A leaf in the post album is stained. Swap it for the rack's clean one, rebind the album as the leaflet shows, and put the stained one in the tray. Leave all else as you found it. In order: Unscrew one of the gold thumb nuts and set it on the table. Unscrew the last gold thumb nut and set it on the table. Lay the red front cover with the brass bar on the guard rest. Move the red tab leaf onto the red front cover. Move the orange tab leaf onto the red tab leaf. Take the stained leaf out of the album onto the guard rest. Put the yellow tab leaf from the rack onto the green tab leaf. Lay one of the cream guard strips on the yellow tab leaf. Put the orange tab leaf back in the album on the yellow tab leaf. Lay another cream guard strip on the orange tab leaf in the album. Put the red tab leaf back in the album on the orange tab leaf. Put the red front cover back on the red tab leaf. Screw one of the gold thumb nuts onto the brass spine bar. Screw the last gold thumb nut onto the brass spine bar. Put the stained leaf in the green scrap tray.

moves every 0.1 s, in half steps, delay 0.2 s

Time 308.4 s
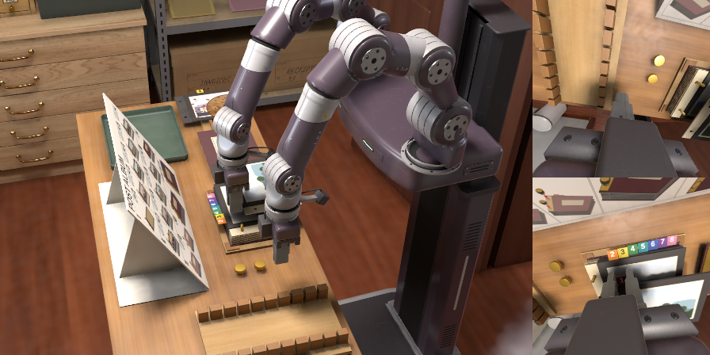C539 R486796597501600500474500597018e517687630 L511789546500600500474500596000e545673563

R495498491
R488498484
R483498478
R480500472498500501500
R480500472
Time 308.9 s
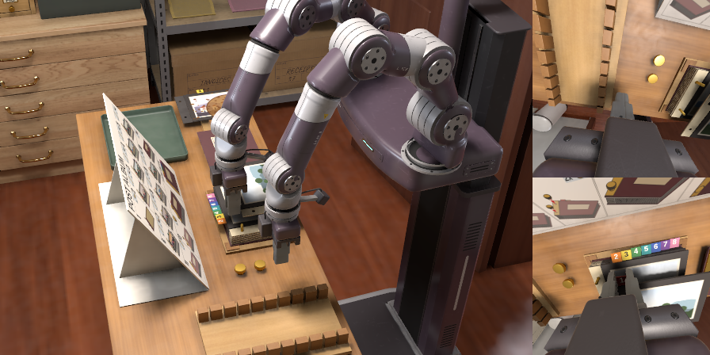C539 R485796595501600500474500597018e516689629 L511789546500600500474500596000e545673563

R483498478
R487498482
R492502491
R496504498
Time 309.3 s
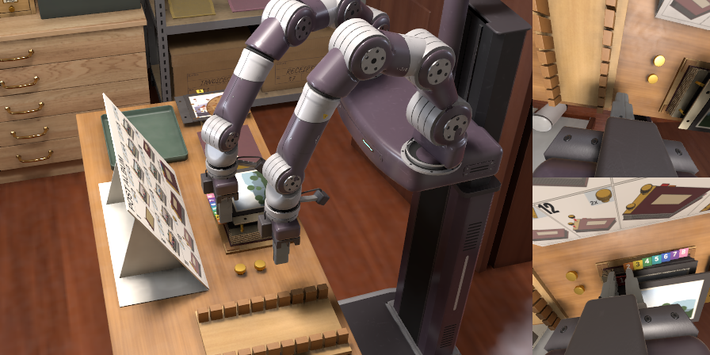C539 R479796589501600500474500597018e515693626 L511789545500600500474500596000e545673563

R501506502
R502506503
R502504503
hold
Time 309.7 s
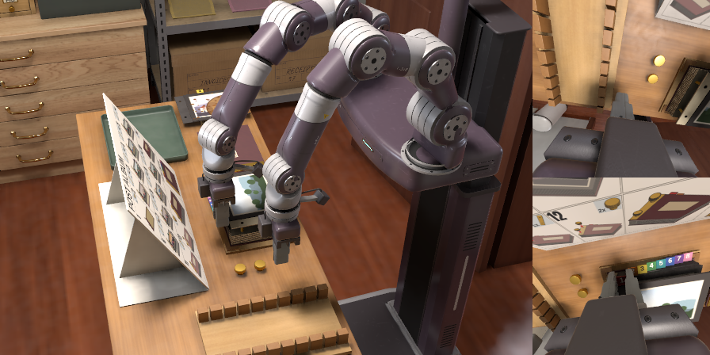C539 R478798587501600500474500597018e514696625 L511789546500600500474500596000e545673563

hold
hold
R501502502
R501506502
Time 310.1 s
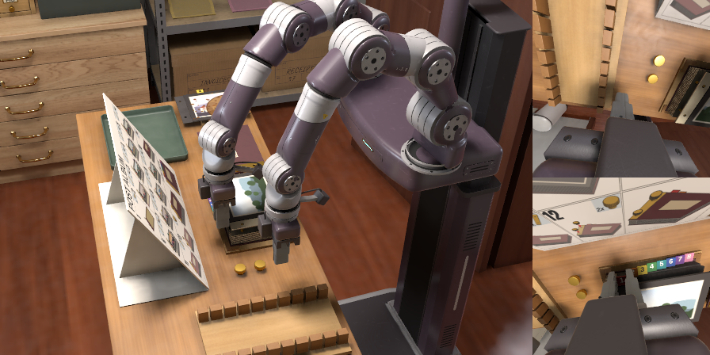C539 R478799587501600500474500597018e514696625 L511789546500600500474500596000e545673563

R501510502
R501512502
R504512502
R502514503
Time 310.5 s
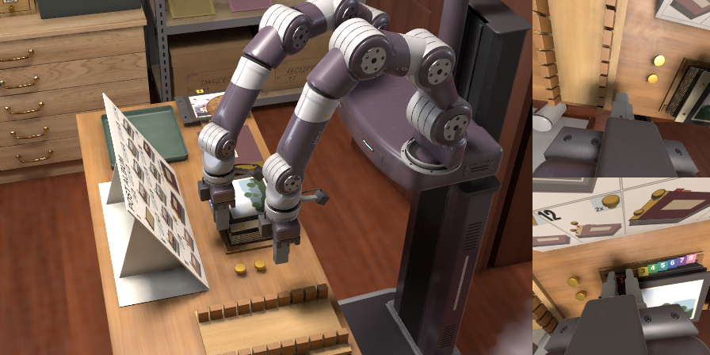C539 R478800587501600500474501597018e513697625 L511789546500600500474500596000e545673563

hold
R503502501
hold
hold
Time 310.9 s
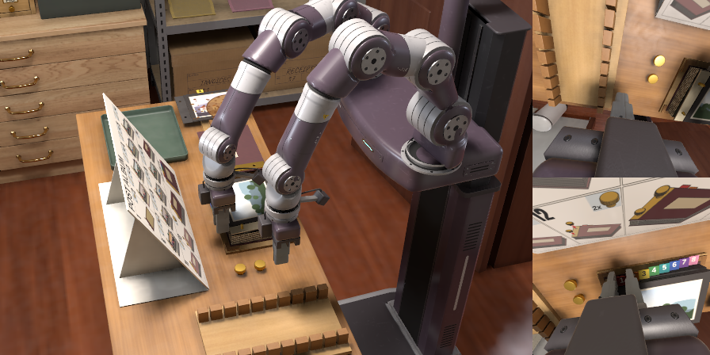C539 R478802587500600501474499597018e513699624 L511789545500600500474500596000e545673563

R503500501497500499515
R501500502497500499510
hold
R501498502
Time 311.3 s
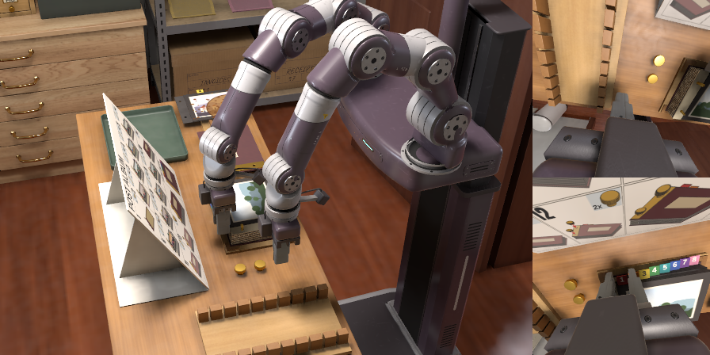C539 R478803587500600500474500596033e513699624 L511789546500600500474500596000e545673563

R501492502
R501482502
R505476504
R509478508
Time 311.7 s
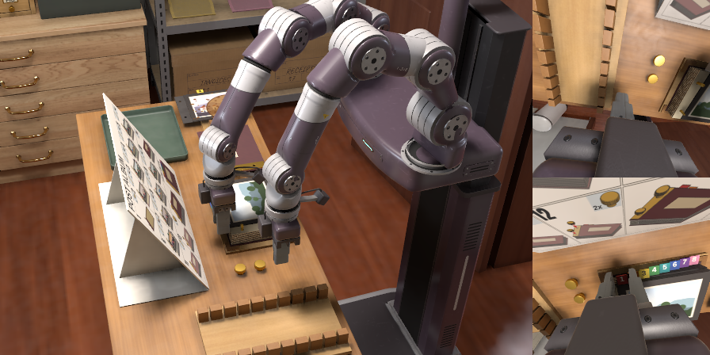C539 R478802587501600499474501597028e513698625 L511789546500600500474500596000e545673563

R519478512
R529474518
R532472519501500502500
R526476517
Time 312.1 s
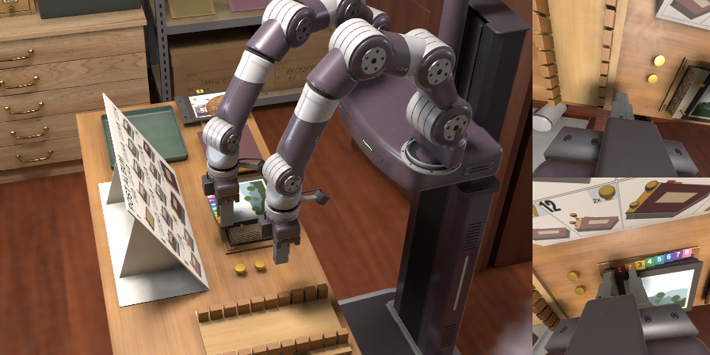C539 R481797589500600499474501597028e515693626 L511789546500600500474500596000e545673563

R519484512
R508492507
hold
hold
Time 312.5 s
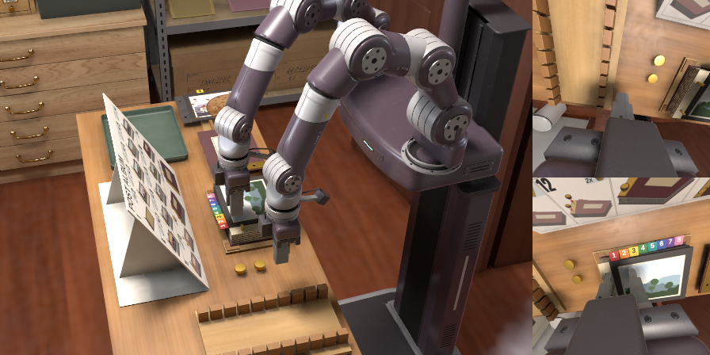C539 R486793592499600499474500597028e519687628 L512789546500600500474500596000e545673563

hold
R502498515500500500503
R500498532500500500497
R495498551
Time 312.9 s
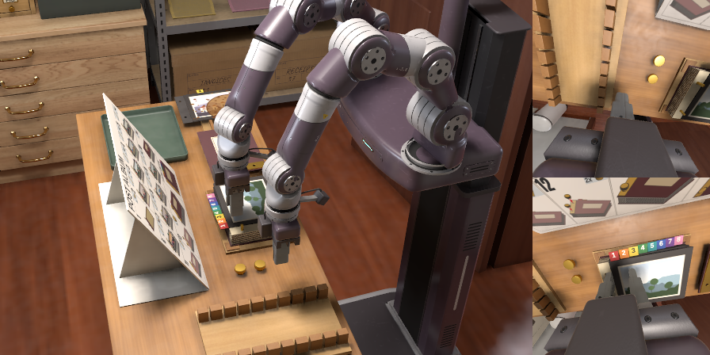C539 R486793592500600500474500597028e519687628 L511789545500600500474500596000e545673563

R491500569500500500496
R491500588e483474539 Le501502502
R490500600500500500497e481474548
R489498605e482478554
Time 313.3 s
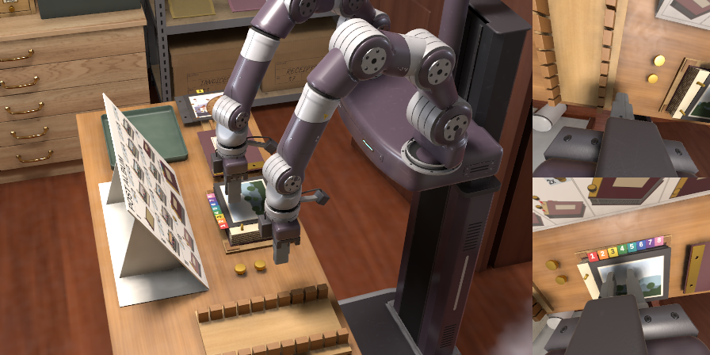C539 R484793605500600499474501596021e517683634 L511789546500600500474499596000e545673563

R490500607503500501496e483484556 L500498504
R491500609e482486557 L498500513
R490500607502500499497 L495502524
R490500607 L492504542
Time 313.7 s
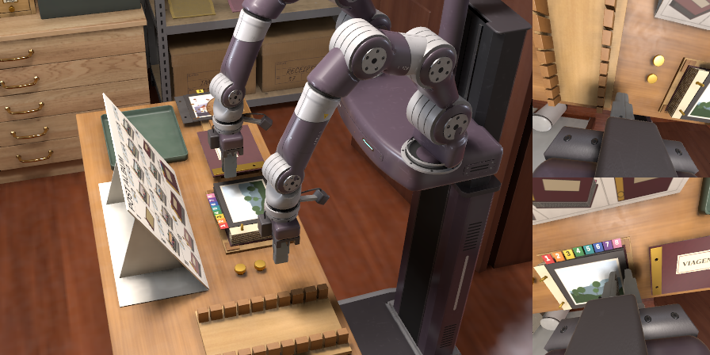C539 R482793628500600499474501597014e513678645 L511789546500600500474500596000e545673564

R490500607 L489506557
R490500607 L486506568
R487500606503500501496 L483508574
R490502607 L482510577500500500500
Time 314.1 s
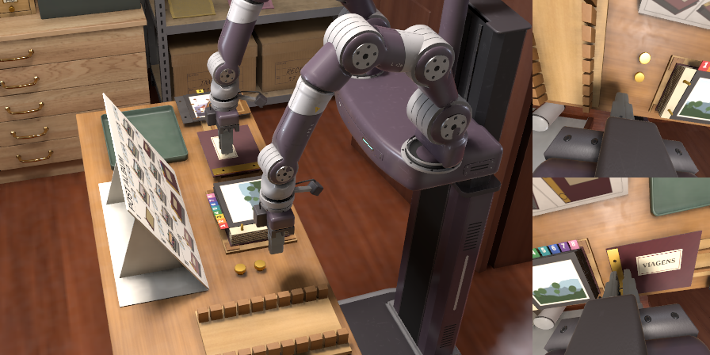C539 R479794648500600499474501597011e510675659 L509790554500600500474500596000e542674568

R489502605503500501495 L482510577
R488506604 L483508572
R490512600 L486506561
R492520587 L491504544
